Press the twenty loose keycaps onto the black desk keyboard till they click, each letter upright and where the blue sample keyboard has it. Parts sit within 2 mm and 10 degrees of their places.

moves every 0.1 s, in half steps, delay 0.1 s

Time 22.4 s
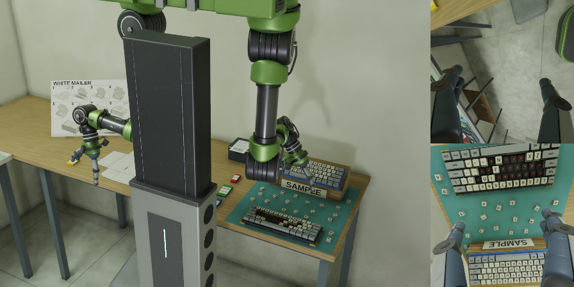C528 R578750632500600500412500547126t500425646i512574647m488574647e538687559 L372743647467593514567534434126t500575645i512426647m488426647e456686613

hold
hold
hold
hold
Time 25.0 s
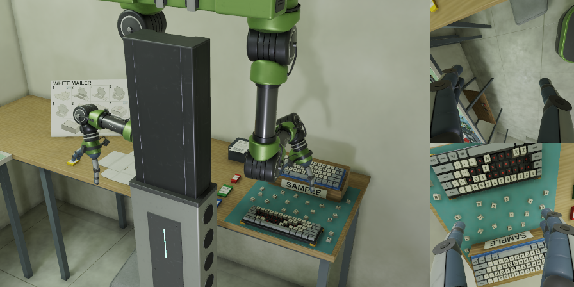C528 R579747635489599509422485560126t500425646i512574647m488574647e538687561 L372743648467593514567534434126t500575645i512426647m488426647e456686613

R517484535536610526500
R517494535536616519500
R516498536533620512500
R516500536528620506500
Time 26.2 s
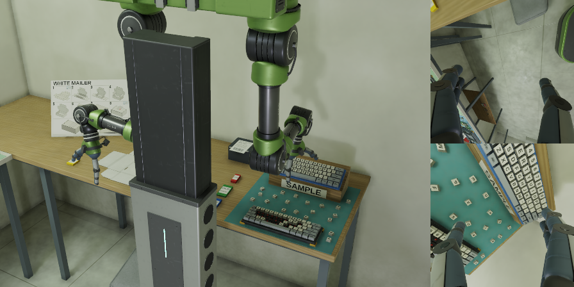C528 R588745655536591521579459545126t500425646i512574647m488574647e543687572 L372743648467593514567534434126t500575645i512426647m488426647e456686613

R523496544491618543500
R523496539497614545500
R521496535504604545500
R516496526508584540500
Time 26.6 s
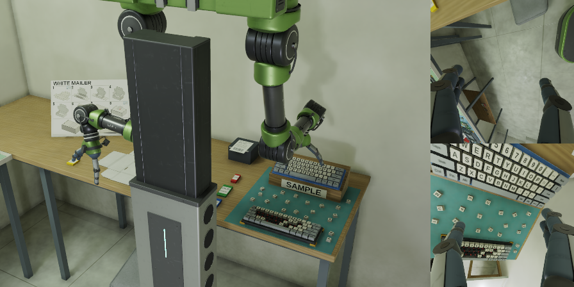C528 R591745662519598498597481486126t500425646i512574647m488574647e552685586 L372743648467593514567534433126t500575645i512426647m488426647e456686613

R511496515511560533500
R507496507509534521500
R503498502
hold
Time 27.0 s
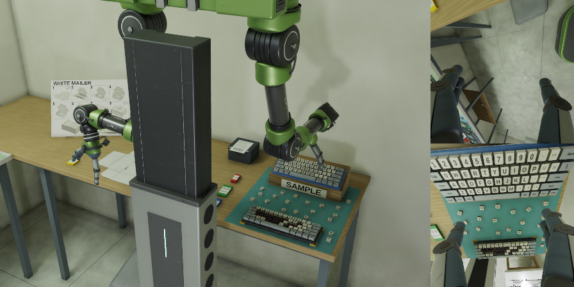C528 R593745665501600499589499454126t500425646i512574647m488574647e556683589 L372743648467593514567534434126t500575645i512426647m488426647e456686613

hold
hold
R488500496t500504500i500496500m500496500
R474500496t500509500i500491500m500491500
R450502494500504500500t500512500i500488500m500488500
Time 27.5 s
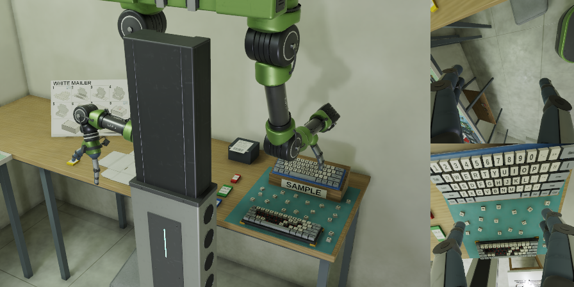C528 R592745666500600500588500453126t500426646i512573647m488573647e556683588 L372743648467593514567534434126t500575645i512426647m488426647e456686613

R429506493500510500500t500511500i500489500m500489500
R408526490500530500500t500511500i500489500m500489500
R397550489500554500500t500511500i500489500m500489500
R397584489501582498500t500511500i500489500m500489500
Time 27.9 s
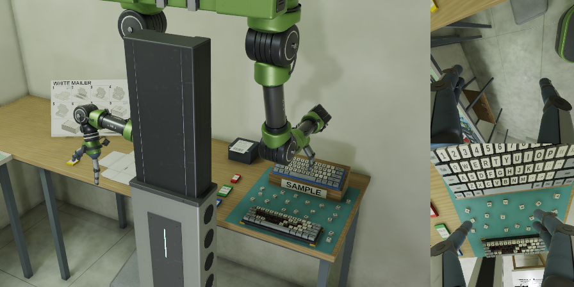C528 R583746665500600499586500448102t500440646i512559647m488559647e551685584 L372743648467593514567534434126t500575645i512426647m488426647e456686613

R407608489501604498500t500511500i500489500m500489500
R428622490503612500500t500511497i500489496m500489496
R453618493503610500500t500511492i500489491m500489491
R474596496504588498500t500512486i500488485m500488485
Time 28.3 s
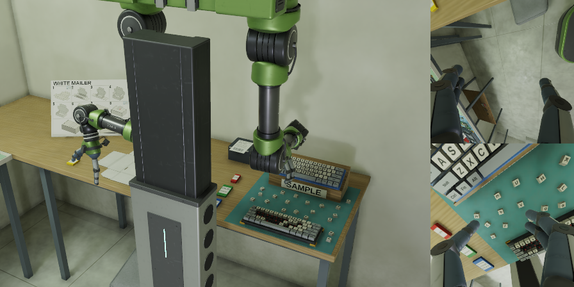C528 R567762664500600498550498413075t500453645i512545646m488545646e543687572 L372743648467593514567534434126t500575645i512426647m488426647e456686613

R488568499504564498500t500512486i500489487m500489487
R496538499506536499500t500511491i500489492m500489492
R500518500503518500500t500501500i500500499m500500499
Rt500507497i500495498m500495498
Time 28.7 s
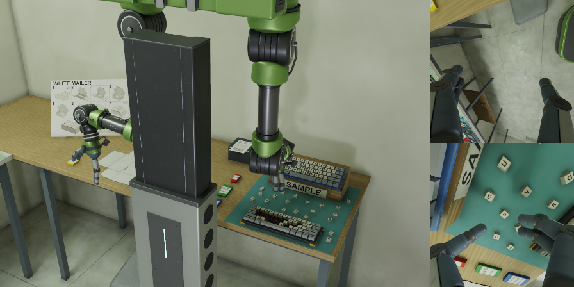C528 R564775663500600499510499401045t500468631i512530631m488530631e541687570 L372743648467593514567534434126t500575645i512426647m488426647e456686613

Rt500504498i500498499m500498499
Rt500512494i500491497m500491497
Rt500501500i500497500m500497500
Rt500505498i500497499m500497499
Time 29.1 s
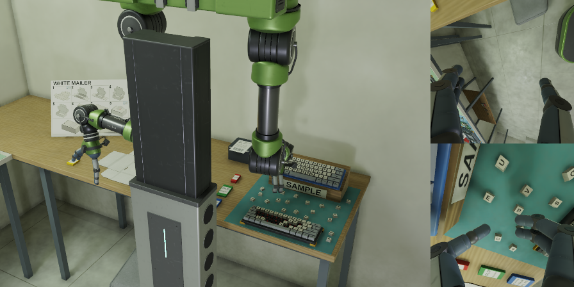C528 R564775663500600500507500400035t500474629i512526630m488526630e541687570 L372743648467593514567534434126t500575645i512426647m488426647e456686613

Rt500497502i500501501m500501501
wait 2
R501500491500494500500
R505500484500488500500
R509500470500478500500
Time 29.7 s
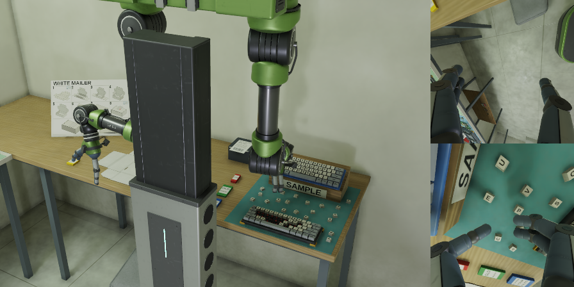C528 R564776663500600500508500400033t500474629i512525630m488524630e541687570 L372743648467593514567534434126t500575645i512426647m488426647e456686613

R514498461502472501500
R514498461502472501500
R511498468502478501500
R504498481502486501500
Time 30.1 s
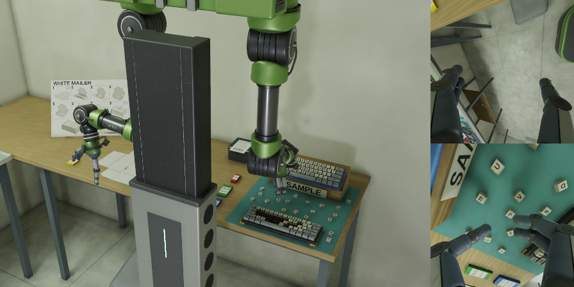C528 R566776658500600500521500402033t500474629i512525630m488525630e540687567 L372743648467593514567534434126t500575645i512426647m488426647e456686613

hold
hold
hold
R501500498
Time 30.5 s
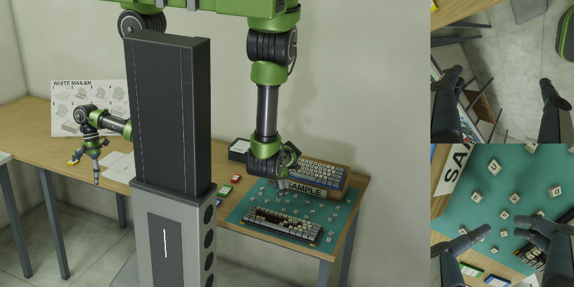C528 R566775656500600501527501404033t500474629i512525630m488525630e540687565 L372743648467593514567534434126t500575645i512426647m488426647e456686613

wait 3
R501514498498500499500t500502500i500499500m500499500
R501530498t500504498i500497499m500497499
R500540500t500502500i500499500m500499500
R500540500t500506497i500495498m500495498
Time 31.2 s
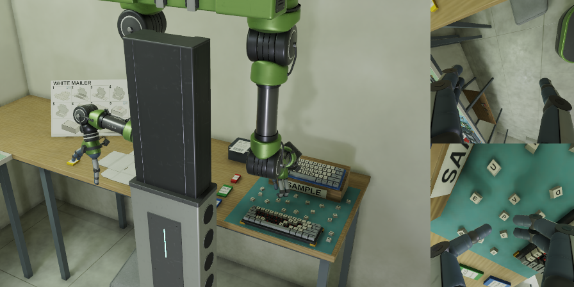C528 R567777656500600500527500404031t500476629i512524630m488524630e540687566 L372743648467593514567534434126t500575645i512426647m488426647e456686613

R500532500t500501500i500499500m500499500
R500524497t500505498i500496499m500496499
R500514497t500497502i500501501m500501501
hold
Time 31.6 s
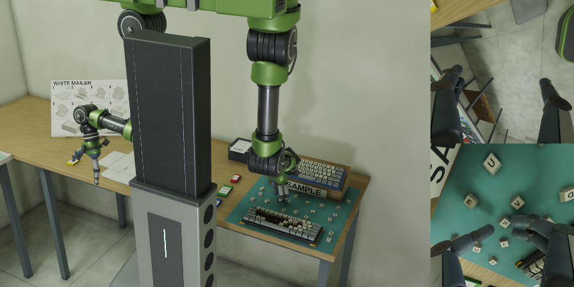C528 R567783656500600500527500404024t500480628i512521629m488521629e541687569 L372743648467593514567534434126t500575645i512426647m488426647e456686613

hold
hold
hold
R500502500
R500504500500498500500
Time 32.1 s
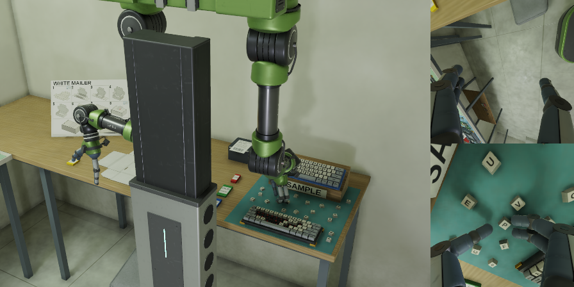C528 R567784656500600500527500404028t500477629i512522630m488522630e542687570 L372743648467593514567534434126t500575645i512426647m488426647e456686613

R500508500
R500510500
R501512498
R500512497
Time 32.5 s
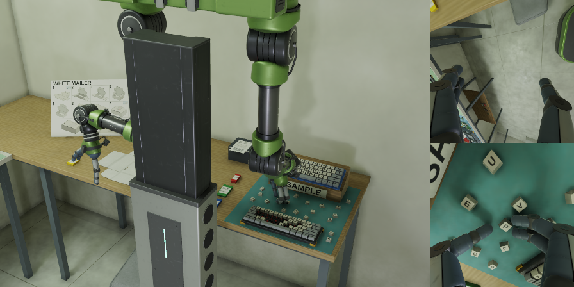C528 R567786656500600500528500404028t500477629i512522630m488522630e542687571 L372743648467593514567534434126t500575645i512426647m488426647e456686613

R500512497
R500498497
hold
hold
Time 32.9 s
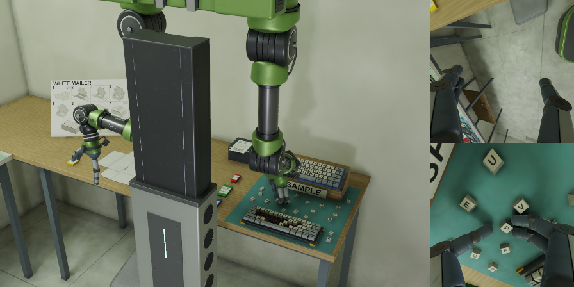C528 R567786656500600500528500404027t500477629i512522630m488522630e542687571 L372743648467593514567534434126t500575645i512426647m488426647e456686613

hold
Rt500500501
hold
Rt500501500
Rt500503499i500498500m500498500
R500500497t500505497i500497499m500497499
R500500497502502501500t500504498i500497499m500497499
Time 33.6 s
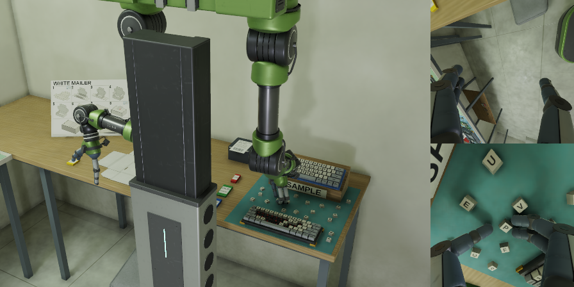C528 R567786656500600500528500404027t500478630i512522630m488522630e542687571 L372743648467593514567534434126t500575645i512426647m488426647e456686613

hold
R500500497t500502502i500497501m500497501
Rt500503502i500496501m500496501
hold
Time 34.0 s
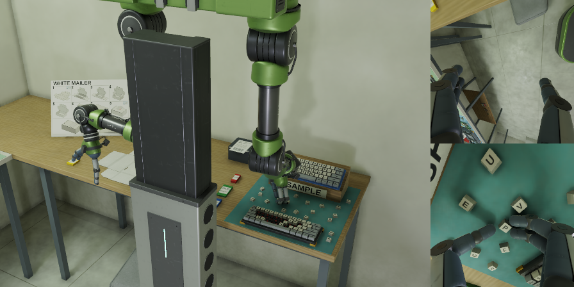C528 R567786656500600500527500404020t500482628i512519630m488519630e542687571 L372743648467593514567534434126t500575645i512426647m488426647e456686613

Rt500504500i500495500m500495500
Rt500505500i500495500m500495500
Rt500505500i500495500m500495500
Rt500501500i500499500m500499500
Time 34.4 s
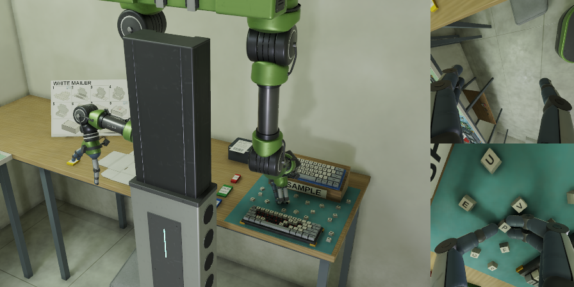C528 R567786656500600500527500404011t500486629i512514630m488514630e542687571 L372743648467593514567534434126t500575645i512426647m488426647e456686613

R500500497t500502498i500498498m500498498
Rt500504497i500497498m500497498
Rt500504497
Rt500504498
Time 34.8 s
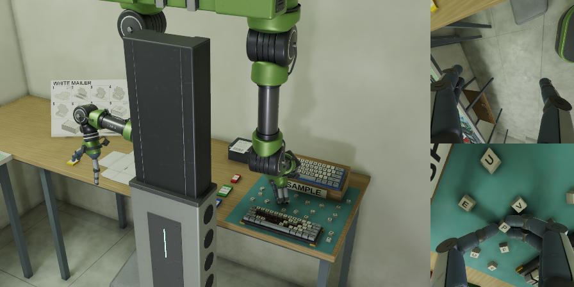C528 R567786656500600500527500404010t500486629i512514631m488513630e542687570 L372743648467593514567534434126t500575645i512426647m488426647e456686613

Ri500496498
hold
hold
R500496500
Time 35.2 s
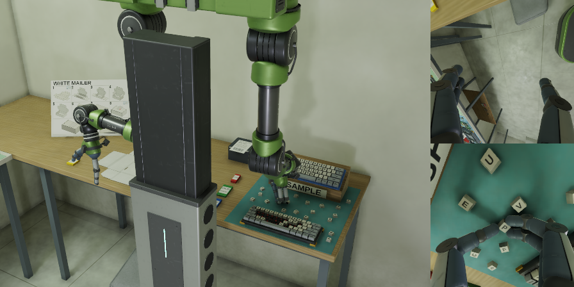C528 R567786656500600500527500404010t500487629i512514631m488513631e542687570 L372743648467593514567534434126t500575645i512426647m488426647e456686613

R500492500501500498500
R500482500500498497500
R500470500500496497500
R500460500500486500500
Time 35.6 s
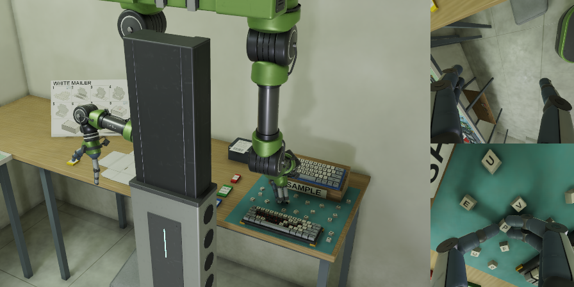C528 R567785656500600500527500404009t500487628i512514631m488514631e542687570 L372743648467593514567534434126t500575645i512426647m488426647e456686613

R500456500500474500500
R501460496498456499500
R501466491498442499500
R506478477497432500500t500502500m500496498
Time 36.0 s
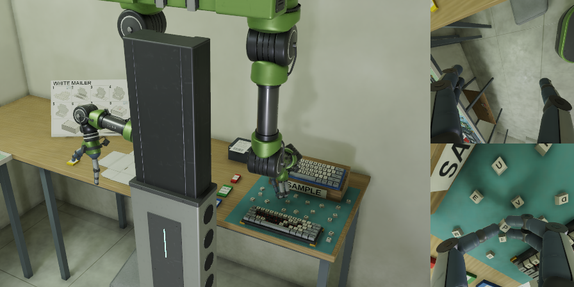C528 R567779656501600500539500408009t500487628i512514631m488514631e541687568 L372743648467593514567534434126t500575645i512426647m488426647e456686613

R511486461497428500500
R518494437498426499500
R525496417497426498500
R529498405497426498500
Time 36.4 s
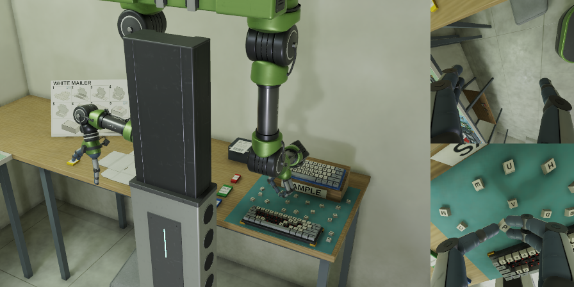C528 R568776651502600499571498430009t500487629i512513630m488513631e541687569 L372743648467593514567534434126t500575645i512426647m488426647e456686613

R531498399497426498500
R531500396498426499500
R532500395498426496500
R530500393498426496500
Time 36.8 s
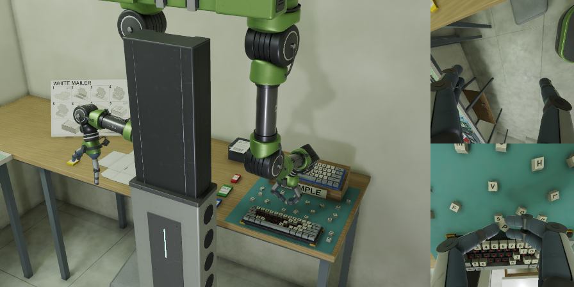C528 R573776635504600500593496464009t500487629i512513630m488513631e539687566 L372743648467593514567534434126t500575645i512426647m488426647e456686613

R530500393498426496500
R528500399498430496500
R527500408497436498500
R522500429497450498500
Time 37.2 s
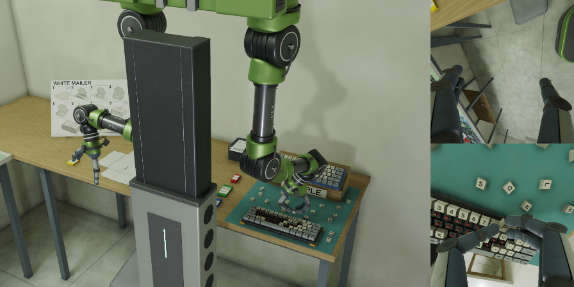C528 R578776619506600502600494505009t500487629i512513630m488513631e536687563 L372743648467593514567534434126t500575645i512426647m488426647e456686613

R515500449497464498500
R508500471
R503500485498490499500
hold
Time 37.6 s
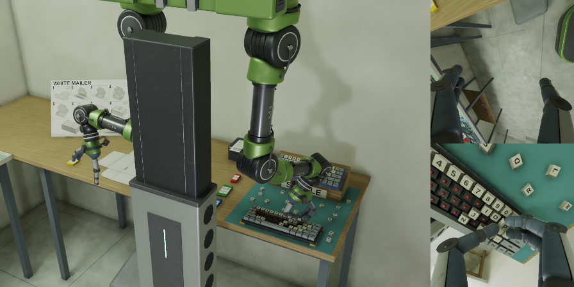C528 R581776609506600503596494528009t500487629i512513630m488513630e533687562 L372743648467593514567534434126t500575645i512426647m488426647e456686613

hold
hold
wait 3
R502500501
hold
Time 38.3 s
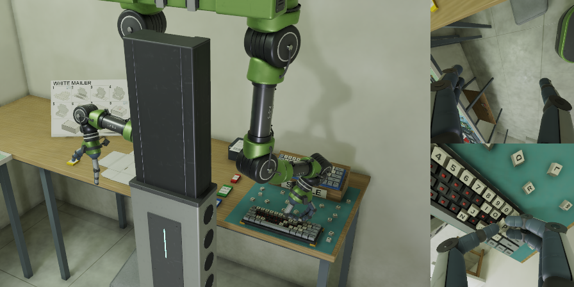C528 R581776609506600502595494530009t500487629i512513630m488513630e533687562 L372743648467593514567534434126t500575645i512426647m488426647e456686613

hold
R501500498
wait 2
R500504497
R500510497501500498500
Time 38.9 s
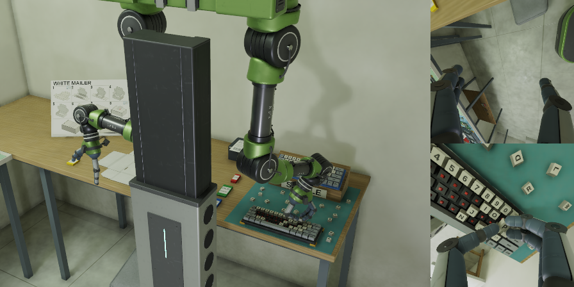C528 R582776609506600502595493530009t500487629i512513630m488513630e534687562 L372743648467593514567534434126t500575645i512426647m488426647e456686613

R500514497
R500514497
R501512498
R500510500i500497499
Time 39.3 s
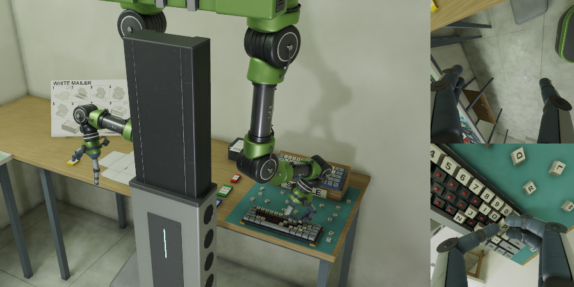C528 R582778609507600503595493530009t500487629i512513630m488513630e534687562 L372743648467593514567534434126t500575645i512426647m488426647e456686613

Rt500501500i500499500m500499500
Rt500499500i500501500m500501500
Rt500498500i500502500m500502500
R500500497t500496500i500504500m500504500
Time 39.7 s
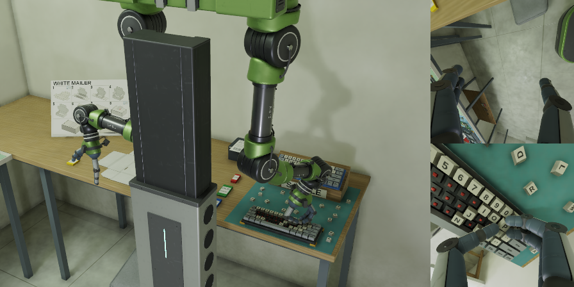C528 R582779609507600503595493530010t500486629i512514631m488513631e534687562 L372743648467593514567534434126t500575645i512426647m488426647e456686613

Rt500496500i500504500m500504500
Rt500496500
Rm500502500
hold
R500494500
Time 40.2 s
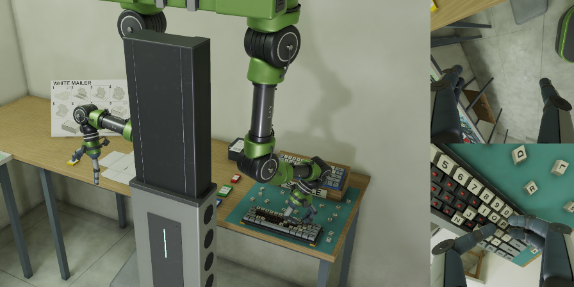C528 R582779609507600503595493530019t500481629i512518631m488517631e534687562 L372743648467593514567534434126t500575645i512426647m488426647e456686613

R500488500
hold
hold
hold
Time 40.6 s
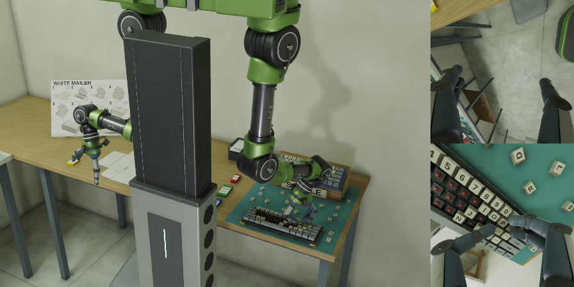C528 R582778609507600503595493530020t500481629i512518631m488518631e534687562 L372743648467593514567534434126t500575645i512426647m488426647e456686613

hold
R509498501500500497500
R516498505
R525500506501500496500
R525502506501500496500
R519508504
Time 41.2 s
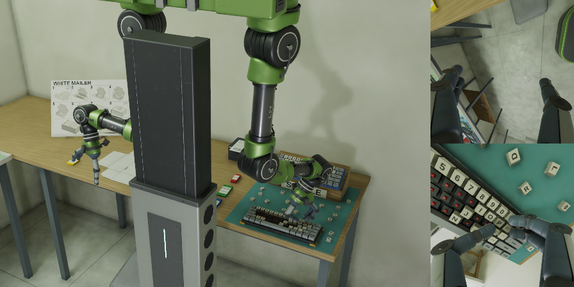C528 R584777609508600502595491530020t500481629i512518631m488518631e535687563 L372743648467593514567534434126t500575645i512426647m488426647e456686613

R510510503
R504512501
hold
hold
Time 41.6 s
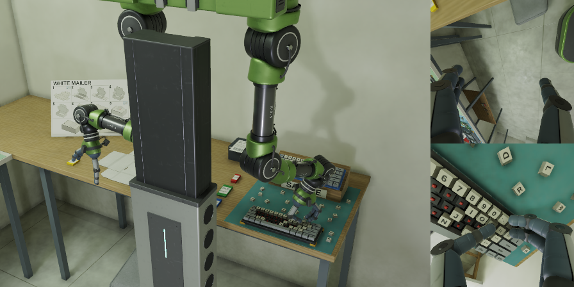C528 R586779610509600503595490530019t500481629i512518631m488518631e536687564 L372743648467593514567534434126t500575645i512426647m488426647e456686613

R500504500
hold
Rt500499501
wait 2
R506496512500496500500t500494502i500504500m500504500
R516490526500488503500t500493502
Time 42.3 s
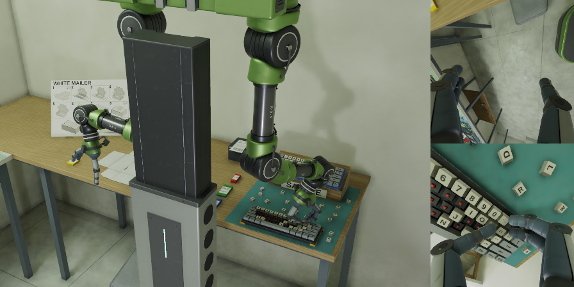C528 R586779610509600503595490530019t500482629i512518631m488518631e537687564 L372743648467593514567534434126t500575645i512426647m488426647e456686613

R532486555498474506500t500489502i500507500m500507500
R546484580496462509500t500493500
R555488599495452511500t500498499
R555492604495450511500
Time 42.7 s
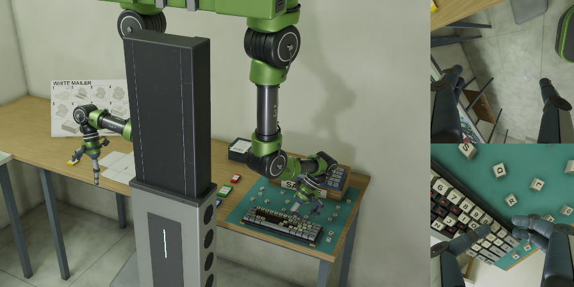C528 R590778617507600503591493541034t500472631i512524631m488524631e543687570 L372743648467593514567534434126t500575645i512426647m488426647e456686613

R547494586496458509500
R531496562497470508500t500501500
R517496535t500501500
R507498515499492502500
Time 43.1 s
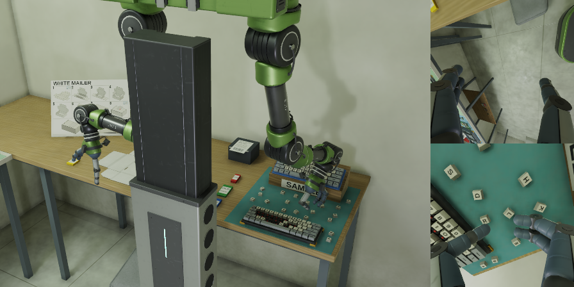C528 R598777632501600501579499562035t500473630i512525631m488525631e558684586 L372743648467593514567534434126t500575645i512426647m488426647e456686613

hold
hold
R501498498
hold
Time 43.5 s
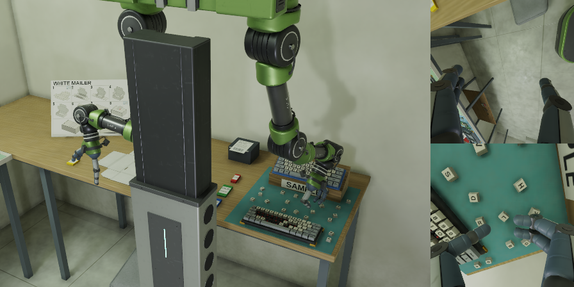C528 R599777634500600500577500564034t500474630i512525631m488525631e560683589 L372743648467593514567534434126t500575645i512426647m488426647e456686613

hold
hold
hold
R498498496
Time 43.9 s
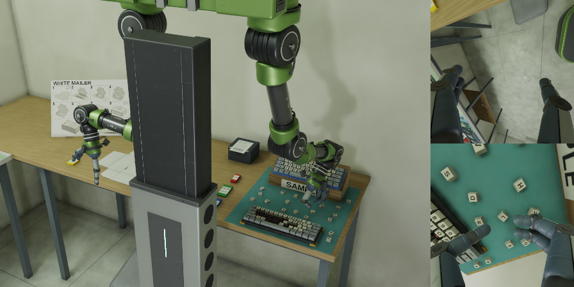C528 R599777634500600500577500564034t500474630i512525631m488525631e560683588 L372743648467593514567534434126t500575645i512426647m488426647e456686613

hold
hold
hold
R498512499501502498500t500503500i500497500m500497500
R497526498501504498500t500502499i500498499m500498499
